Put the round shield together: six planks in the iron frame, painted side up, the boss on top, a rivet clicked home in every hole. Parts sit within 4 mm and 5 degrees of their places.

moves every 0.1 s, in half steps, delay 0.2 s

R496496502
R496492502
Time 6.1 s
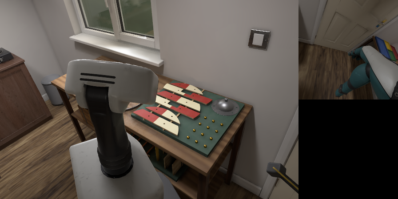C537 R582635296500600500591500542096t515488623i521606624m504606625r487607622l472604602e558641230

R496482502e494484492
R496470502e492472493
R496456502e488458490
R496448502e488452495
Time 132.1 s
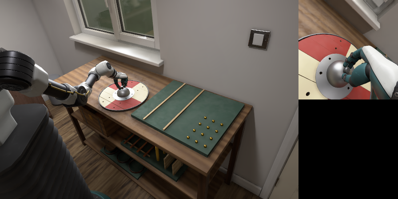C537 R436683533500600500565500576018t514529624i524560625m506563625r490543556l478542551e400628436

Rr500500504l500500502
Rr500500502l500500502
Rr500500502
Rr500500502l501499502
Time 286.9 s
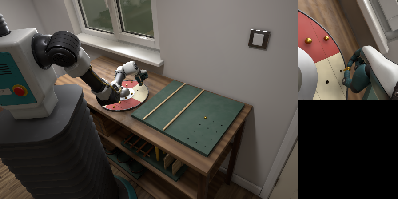C537 R470692550521598501518495598003t518532606i519557608m507545565r490542559l479541553e436639449

hold
R497504499502500499500
R497512499504500500500
R496516497
R498514496
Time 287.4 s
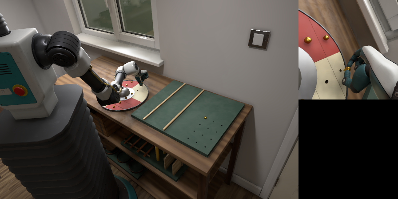C537 R470692550522598501518495598003t518532606i519557608m507545565r490542559l479541553e436639449

R499512498
R499510498
R497510499
R496512497
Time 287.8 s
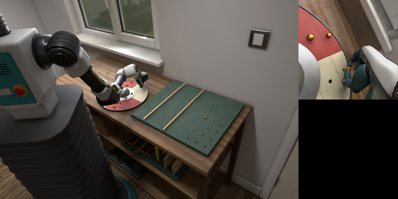C537 R470696550521598503518493598003t518532606i519557608m507545565r490542559l479541553e435639448

R497512499
R499512498
R498510496
R498506496t500502499
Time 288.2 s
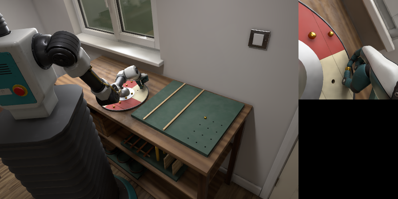C537 R470699550521598503518493598003t518532606i519557608m507545565r490542559l479541553e435639449

R499498498i501495498r500500499l500500499
R499490498t500503499i501494497m500500499r500501498l500501498
R499490498t500504499m500500498
Rt500503498r500501498
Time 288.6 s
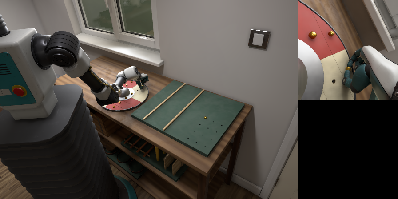C537 R470699550521598503518493598003t518533606i519557608m507545565r490542558l479541553e435639449

Rt500504498
Rt500505497i501493496m500500499
hold
Rt500502499i501496498
Rt500499500i501500500m500500501
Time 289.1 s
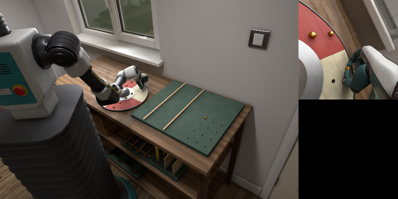C537 R470699550521598503518493598003t518533607i518557608m507545563r490543556l478542551e435639449

R499492498t500498500i500502500
R499488498t500496500i499505500
R499482498t500495501i499507500m500499503r500499502l500499501
R497470499t499498500m500499505r500500504l500500503
R502466492500504500500m500499507r500499504l501498505
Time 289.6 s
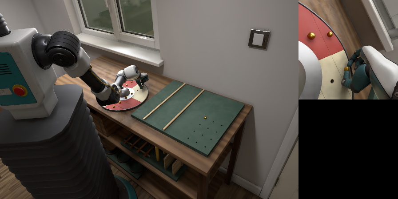C537 R470697550521598503518493598008t518530607i518561608m507545564r490543556l478542551e435639448

R516470478500508500500t500502499m500500506l500499503
R533480460500514500500t500501499m500500505r500497504l501498503
R548486445500520500500r500499505l501499503
R561490431500526500500r500499504
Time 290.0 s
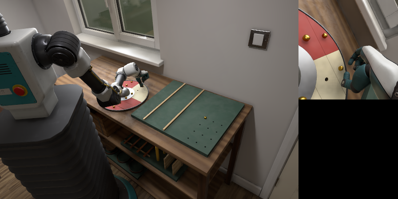C537 R471693548522598503520493598011t517528607i518565608m507543571r490542561l478540556e437639446

R570492419497532499500l500500502
R576492414497534499500r500500501
R578494413499534498500
R578496413500534500500
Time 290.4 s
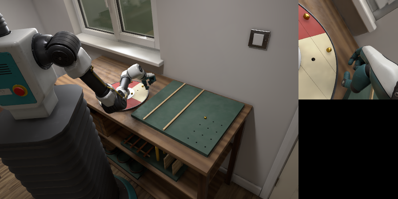C537 R484691534522598498538494592010t518529606i518565608m507544574r490540565l479539559e444640436

R578498413500534500500
R578496413500534500500
R578496413497534499500
R577496416498534501500
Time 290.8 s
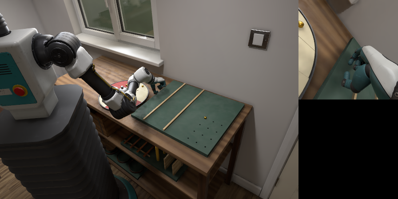C537 R500691517520598493558493581010t518529606i518565608m507544574r490540566l478539559e456638424

R577498416500534500500
R578498413500534500500
R578498413497536499500
R579496415497536499500
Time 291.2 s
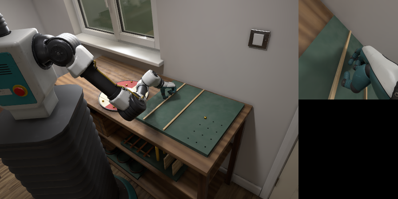C537 R513691502518598489573494568010t518529606i518565608m507544574r490540566l478539559e468631413

R577496416499534498500
R578496413500534500500
R578496413500534500500
R581496414498534501500
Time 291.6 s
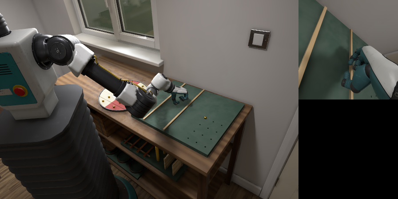C537 R531691483515598485588494547010t518529606i518565608m507544574r490540566l478539559e478621406

R579496415498534501500
R576496417500532500500
R568494423499530498500
R556494436499526498500
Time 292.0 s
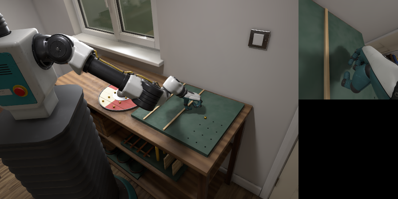C537 R546691466510598482597495525010t518529606i518565608m507544574r490540566l478539559e486609402

R543494452498520501500
R528496467498514501500
R512496484
hold
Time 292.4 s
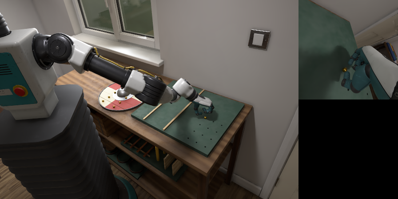C537 R557691455507598480599495510010t518529606i518565608m507544574r490540566l478539559e490604402

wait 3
R496496502
R495496503
hold
hold
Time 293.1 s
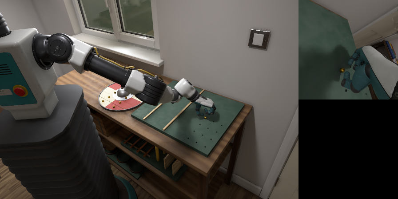C537 R558691453506598480600495508010t518529606i518565608m507544574r490540566l478539559e490604402

hold
R502504499
R504516500501500497500
R502522499
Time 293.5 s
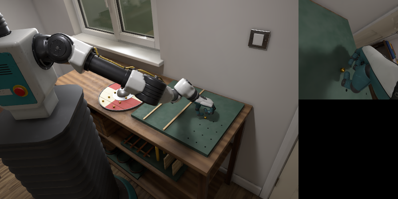C537 R558691454506598479600495508010t518529606i518565608m507544574r490540566l478539559e490604402

R498522501
R496516502
R496512502
hold
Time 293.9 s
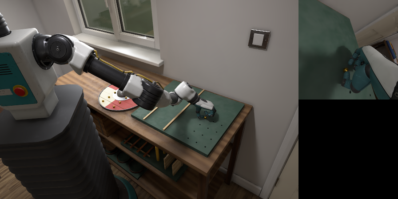C537 R559695453507598480600494508010t518529606i518565608m507544574r490540566l478539559e486610403

hold
hold
Rt500505500i500495499
hold
Ri500495500
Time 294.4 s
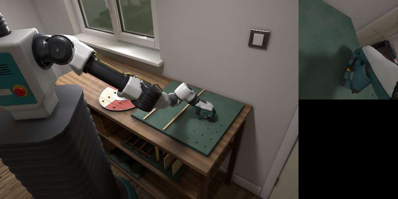C537 R559697454507598480600494508010t517529606i518565608m507544574r490540566l478539559e485612405

Rt500497500i500496500
Rt500497500i500495500
Ri501495500
Ri500495500
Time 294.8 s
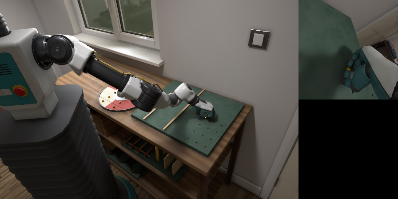C537 R559697454508598480599494508005t517531606i518558608m507544574r490540566l478539559e485612404

Rt500502499i500499499
Rt501506498i501498498m500500498r500500498l500501498
Rt501507498i501496497m500500497r500500497l501500497
Rt500503499i500497498m500500497r500500497l501501497
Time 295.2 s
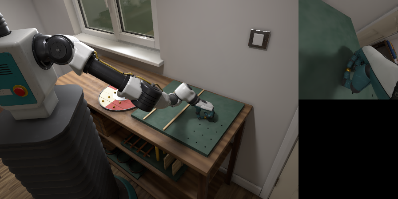C537 R559697454507598480600494508004t517530606i519556608m507544574r490540566l478539559e485612405

Rt500500499i500497498m500500497r500500497l501501498
R498490501t500500499m500500497r500500497l500500498
R498482501m500500497r500500497l500500498
R498470501m500500497r500501498
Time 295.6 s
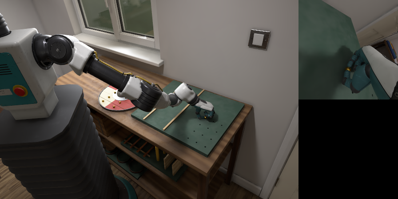C537 R559697454507598480600494508003t518532606i518557608m507544570r490540562l479540556e485612405

R495466503
R484460513498498501500
R470462525499496503500
R450464542501494502500
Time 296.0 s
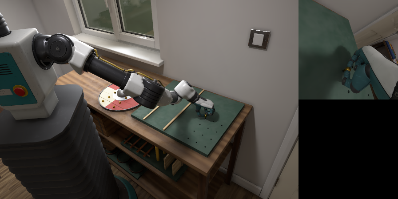C537 R558692454508598480599494508003t518532606i519557608m507544566r490541559l479540554e488608403

R434472555500492500500
R420478567500490500500
R412486574498490501500t500502499i501496498r500501499l500501499
R409490580498488501500t500501499i501497499
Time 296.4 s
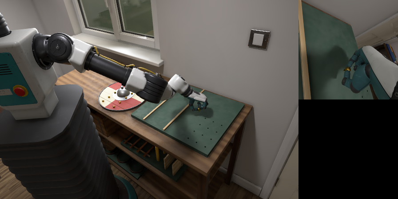C537 R549687462508598480599494513003t518532606i519557608m507544566r490541559l479540554e491601402

R407496581500488500500
R407498581500488500500
R410498578500490500500
R409498580500488500500
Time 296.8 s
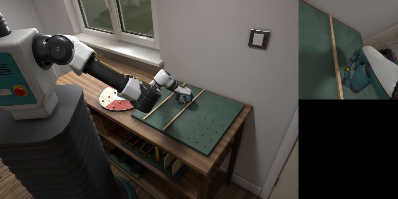C537 R532685477510598481598494520003t518532606i519557608m507544566r490542559l478541553e484614405

R411498579500488500500
R409498580500488500500
R409498580500488500500
R408498578500488500500
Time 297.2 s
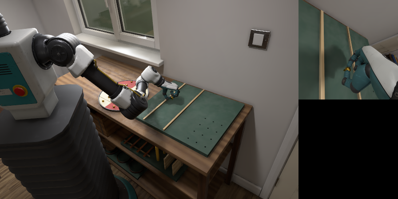C537 R515686492511598481596495527003t518532606i519557608m507544566r490542559l478541553e469629414

R412498577500488500500
R412498577500490500500
R412498577500490500500
R408498578500488500500
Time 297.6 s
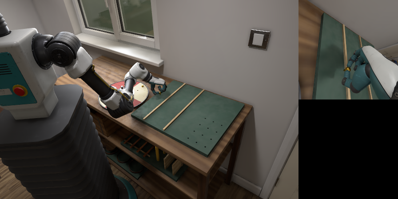C537 R498686507512598482594495535003t518532606i519557608m507544566r490542559l478541553e453639427

R408498578502488499500
R408502578503488501500
R411506575501488502500
R418514571500490500500
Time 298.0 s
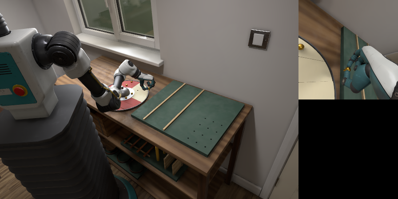C537 R480686523514598483591494542003t518532606i519557608m507544566r490542559l478541553e436642440

R425518563500490500500
R440522550502492499500
R455522535i500497498
R475516518
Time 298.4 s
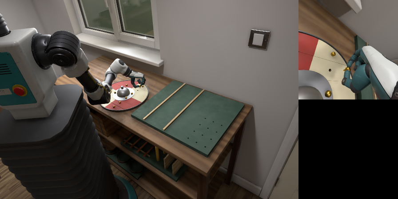C537 R465689536515598484588495548003t518532606i519557608m507544566r490542559l478541553e424639451

R489504506501498502500
hold
hold
hold
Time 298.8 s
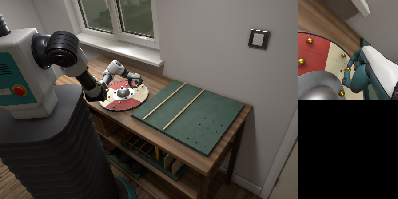C537 R461692540515598484587495550003t518532606i519557608m507544566r490542559l478541553e420637456

hold
hold
R500498496
R502498495
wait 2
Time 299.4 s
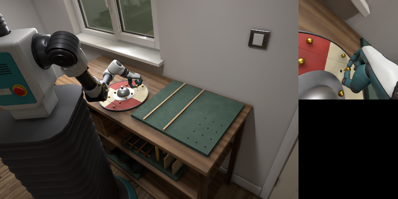C537 R461692539514598485587495550003t518532606i519557608m507544566r490542559l478541553e420637455

hold
R497504499496502497500
R496510500492502498500
R496514502
R498512501
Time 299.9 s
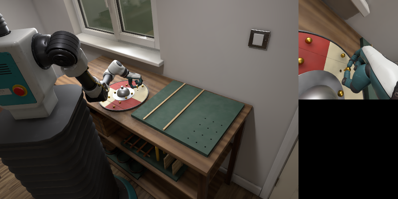C537 R461693539515598484587495549003t518532606i519557608m507544566r490542559l478541553e420637455

R499512498
R498510496
R498510496
R498512496
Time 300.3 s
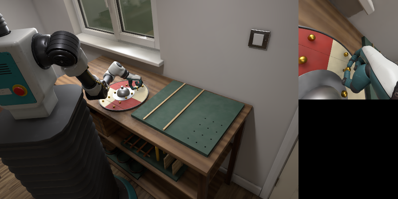C537 R461696539515597481587496549003t518532606i519557608m507544566r490542559l478541553e420636458

R499514498
R499512498
R499508498
Rt500501499i501496498
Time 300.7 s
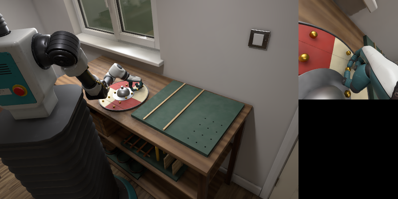C537 R461699539515597481587496549003t518532606i519557607m507544566r490542559l478541553e420636458

R499498498t500502499m500501499r500500499l500500499
R499490498t500503499i501495498m500501498r500501498
R499488498t500504498i501494497m500501498l500501499
Rm500500498l500501499
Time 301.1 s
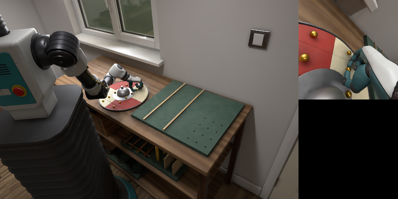C537 R461699539515597481587496549003t518532606i519557607m507544566r490542559l478541553e420636458

Rt499504497i501493496r499500499
hold
hold
R499496498
hold
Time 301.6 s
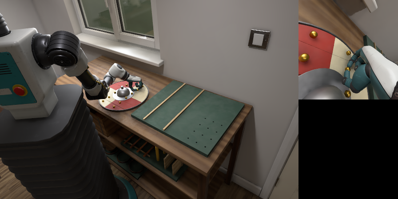C537 R461699539515597481587496549003t518533607i518557608m507545563r489543556l478542551e420636458

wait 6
R499494498t499503499i501495497
R499492498t500501499i500498499
R499488498501500502500t500499500i500501500
R499484498t500496501i499504500
R499474498t500494501i499507500m500500501
R496464497t499496499i499506500m500499505r500500502l500500502
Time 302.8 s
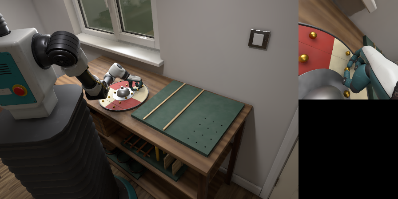C537 R461697539515597481587496549004t518532607i518557608m507545563r489543556l478542551e420636458

R497440499t498489499i498515499m500500506r500498506l501498505
R495422496t497492498i498514499m499500506r500499504l501497504
R488416486t498492500m499500506l501498504
R479424473t500497500r500500502l501499504
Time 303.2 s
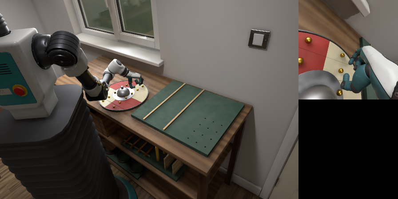C537 R461689539514597481587496549021t517522607i517570608m507544568r490541560l478540555e420637456

R474432464i500501500
R473432462m500500501r500500502
R471432463r500500502
R475436466
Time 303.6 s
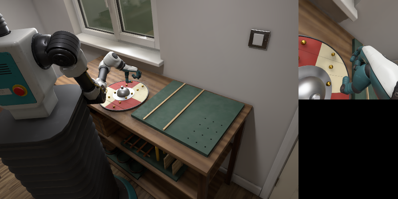C537 R458675534514597482587496549028t516517607i516577607m506544573r490541563l479539559e418639453

R481458476r500500502
R492480489r500499501
Rr500499501
hold
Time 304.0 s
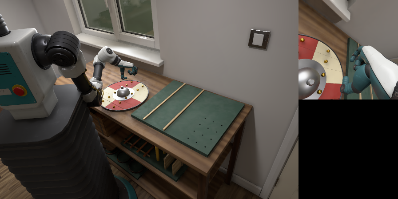C537 R454665529514597482587496549028t516517607i516577607m506544574r490541565l479539559e414640449

hold
hold
R497496499
R496496500
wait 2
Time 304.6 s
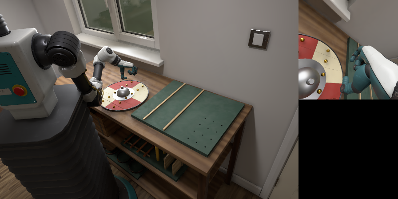C537 R454665529514597481587497549028t516517607i516577607m506544574r490540566l479539559e414640449

hold
hold
hold
hold
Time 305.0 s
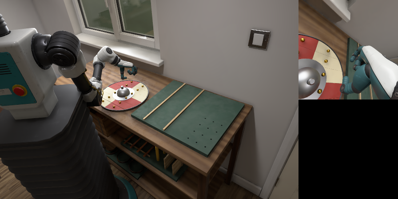C537 R454665529514597481587497549028t516517607i516577607m506544574r490540566l479539559e414640449

hold
hold
hold
hold
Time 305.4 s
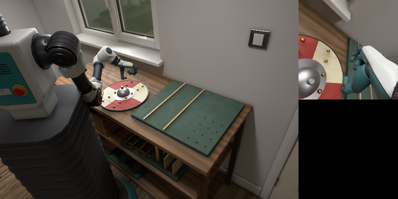C537 R454665529514597481587497549028t516517607i516577607m506544574r490540566l479539559e414640449

hold
